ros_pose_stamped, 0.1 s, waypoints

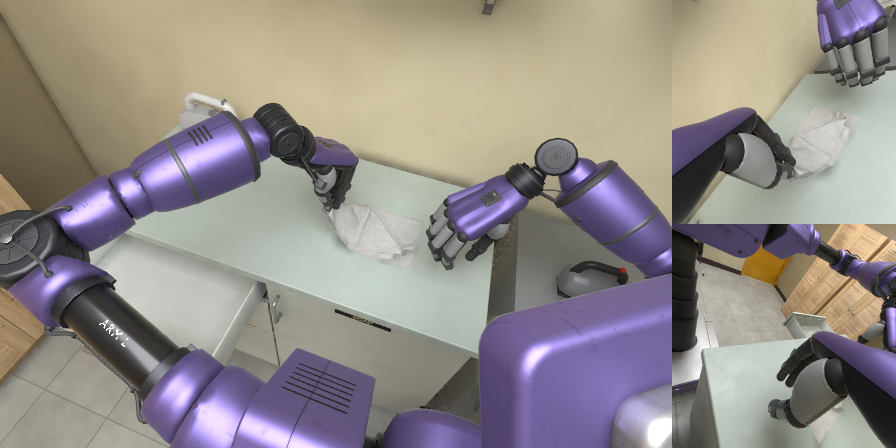R 669 141 1005, 0 0 -100, -62 79 0, 45, tips 27 46 218, 37 118 219, 7 118 219, -22 119 213, -48 122 191. L 688 521 1049, 0 0 -100, -91 42 0, 0, tips 25 -72 218, 38 -90 220, 7 -88 219, -22 -88 213, -48 -92 191. Camera 6 308 1807, 62 18 -77, 34 -94 6
right_pose: {position: {x: 0.6687, y: 0.1406, z: 1.0050}, orientation: {x: -0.326, y: 0.945, z: 0.001, w: 0.000}}
right_gripper: {position: 0.0454}
right_thumb: {thumb_x: 0.0266, thumb_y: 0.0463, thumb_z: 0.2179}
right_index: {index_x: 0.0366, index_y: 0.1178, index_z: 0.2193}
right_middle: {middle_x: 0.0072, middle_y: 0.1181, middle_z: 0.2191}
right_ring: {ring_x: -0.0217, ring_y: 0.1191, ring_z: 0.2128}
right_little: {little_x: -0.0480, little_y: 0.1220, little_z: 0.1914}
left_pose: {position: {x: 0.6879, y: 0.5213, z: 1.0488}, orientation: {x: -0.537, y: 0.844, z: 0.001, w: 0.000}}
left_gripper: {position: 0.0000}
left_thumb: {thumb_x: 0.0254, thumb_y: -0.0719, thumb_z: 0.2177}
left_index: {index_x: 0.0378, index_y: -0.0898, index_z: 0.2203}
left_middle: {middle_x: 0.0073, middle_y: -0.0882, middle_z: 0.2192}
left_ring: {ring_x: -0.0221, ring_y: -0.0884, ring_z: 0.2128}
left_little: {little_x: -0.0479, little_y: -0.0920, little_z: 0.1911}

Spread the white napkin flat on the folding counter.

right_pose: {position: {x: 0.6641, y: 0.1372, z: 1.0094}, orientation: {x: -0.277, y: 0.961, z: 0.016, w: 0.000}}
right_thumb: {thumb_x: 0.0267, thumb_y: 0.0462, thumb_z: 0.2180}
right_ring: {ring_x: -0.0217, ring_y: 0.1186, ring_z: 0.2128}
right_little: {little_x: -0.0480, little_y: 0.1219, little_z: 0.1914}
left_pose: {position: {x: 0.6859, y: 0.5136, z: 1.0663}, orientation: {x: -0.542, y: 0.840, z: 0.000, w: -0.001}}
left_thumb: {thumb_x: 0.0286, thumb_y: -0.0997, thumb_z: 0.2075}
left_index: {index_x: 0.0354, index_y: -0.0730, index_z: 0.2136}
left_middle: {middle_x: 0.0079, middle_y: -0.0803, middle_z: 0.2152}
left_ring: {ring_x: -0.0221, ring_y: -0.0889, ring_z: 0.2128}
left_little: {little_x: -0.0485, little_y: -0.0925, little_z: 0.1911}
